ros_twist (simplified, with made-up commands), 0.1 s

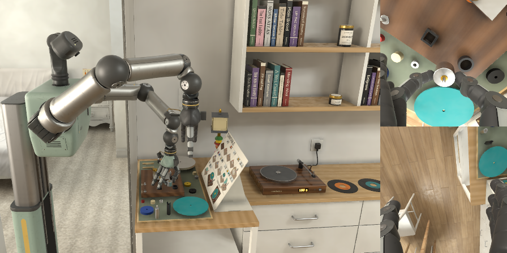R 571 -199 453, 0 0 -100, 0 100 0, 126, tips 0 -75 145, 23 74 147, 0 74 147, -23 74 147. L 489 212 97, -3 -3 -100, 79 61 -4, 26, tips 0 24 145, 23 -85 142, 0 -20 146, -23 -83 143. Base. Camera 519 -1476 954, 4 95 -32, 100 -3 2

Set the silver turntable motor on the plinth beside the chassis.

right_twist: {linear: {x: 0.002, y: 0.003, z: 0.000}, angular: {x: 0.00, y: 0.00, z: 0.00}}
right_gripper: {position: 0.126}
right_thumb: {thumb_x: 0.000, thumb_y: 0.000, thumb_z: 0.000}
right_index: {index_x: 0.000, index_y: 0.000, index_z: 0.000}
right_middle: {middle_x: 0.000, middle_y: 0.000, middle_z: 0.000}
right_ring: {ring_x: 0.000, ring_y: 0.000, ring_z: 0.000}
left_twist: {linear: {x: 0.046, y: 0.256, z: -0.002}, angular: {x: 0.03, y: 0.06, z: 0.75}}
left_gripper: {position: 0.012}
left_thumb: {thumb_x: 0.000, thumb_y: 0.000, thumb_z: 0.000}
left_index: {index_x: 0.000, index_y: -0.046, index_z: -0.032}
left_middle: {middle_x: 0.000, middle_y: 0.000, middle_z: 0.000}
left_ring: {ring_x: 0.000, ring_y: 0.000, ring_z: 0.000}
cmd_vel: {linear: {x: 0.000, y: 0.000}, angular: {z: 0.00}}
